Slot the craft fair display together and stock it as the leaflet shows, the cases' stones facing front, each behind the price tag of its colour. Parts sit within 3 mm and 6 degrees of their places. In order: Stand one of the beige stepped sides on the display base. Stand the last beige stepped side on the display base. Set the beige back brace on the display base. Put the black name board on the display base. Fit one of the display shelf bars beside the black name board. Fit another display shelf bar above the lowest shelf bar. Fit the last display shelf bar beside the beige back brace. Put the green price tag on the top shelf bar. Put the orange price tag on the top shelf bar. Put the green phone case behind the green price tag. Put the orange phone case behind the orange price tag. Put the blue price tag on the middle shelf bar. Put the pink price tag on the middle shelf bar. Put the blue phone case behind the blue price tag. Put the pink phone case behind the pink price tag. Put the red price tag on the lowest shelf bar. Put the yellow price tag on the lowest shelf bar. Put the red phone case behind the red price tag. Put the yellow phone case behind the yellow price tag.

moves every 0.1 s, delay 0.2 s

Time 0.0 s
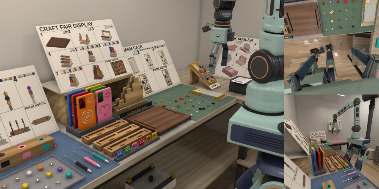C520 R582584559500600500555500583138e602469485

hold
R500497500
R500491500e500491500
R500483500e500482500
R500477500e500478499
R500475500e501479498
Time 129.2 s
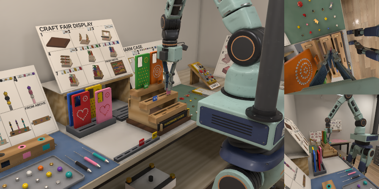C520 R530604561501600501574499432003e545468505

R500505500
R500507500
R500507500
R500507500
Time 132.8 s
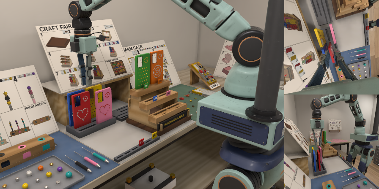C520 R439590537502600501573499432018e507495492

R489509502
R498509501
R500506500
R500503500
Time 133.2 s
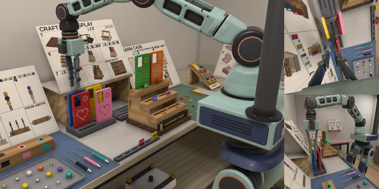C520 R430592538502600501573500432018e503502494

hold
hold
R500502500
R500505499500499501500
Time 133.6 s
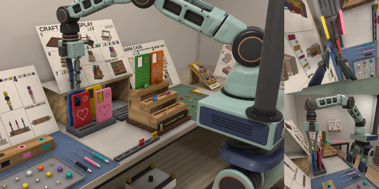C520 R430594538501600502573500432018e503502494

R500508499
R500509500
R500511500
R500511500
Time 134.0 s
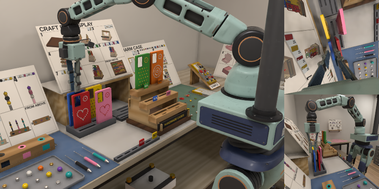C520 R431596538500600502574501433018e503502494

R500507500
R500504500
R500502500
hold
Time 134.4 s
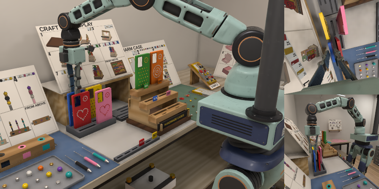C520 R430600538500600502574501433018e503504494

R500500500500500500482
hold
hold
hold
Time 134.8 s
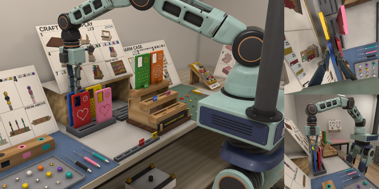C520 R430601538500600502574501433011e502504494

hold
hold
R499498501
R499492501
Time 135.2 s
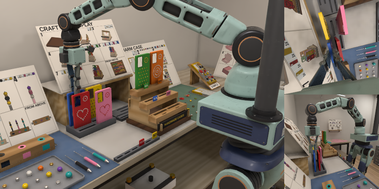C520 R431601538501600501574500433009e502504494

R499483501
R500475501
R499469500
R498462498
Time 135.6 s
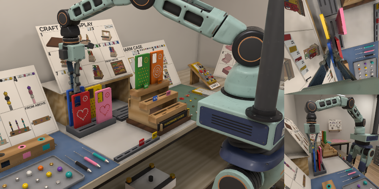C520 R431596538501600501574500433009e503503494

R497454497
R498449497
R501449497
R506451497
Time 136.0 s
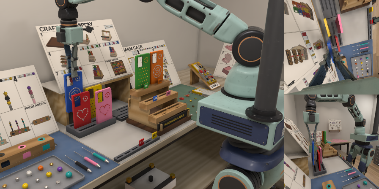C520 R429578537500600502574501433009e505498493

R513457498499500499500
R524465499
R535474499
R545483498499500499500
